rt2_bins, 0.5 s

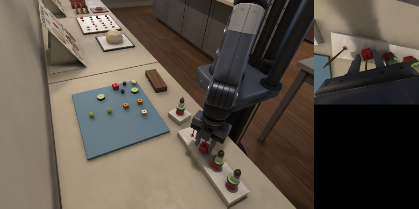R 372 272 54, 0 0 -100, -47 88 0, 38. Base. Camera 714 554 590, -35 -66 -66, -90 43 5

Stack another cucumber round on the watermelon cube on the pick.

0 129 128 173 128 128 128 168 128 128 128
